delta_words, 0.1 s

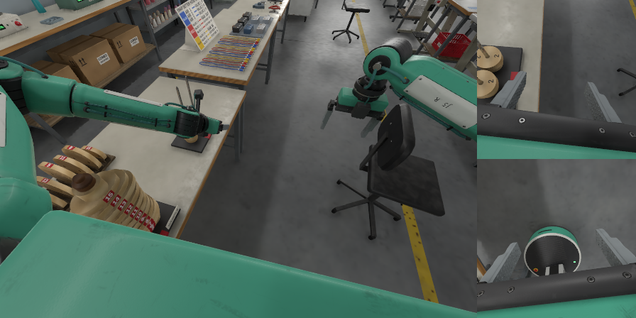R 326 402 421, -1 100 0, 95 0 -30, 110. L -91 504 557, 31 64 70, 92 0 -40, 85. Base. Camera 1456, 0 80 60, 100 0 0

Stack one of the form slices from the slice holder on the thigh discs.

R right 0 L up 2 away 2 cw 1 B500500500
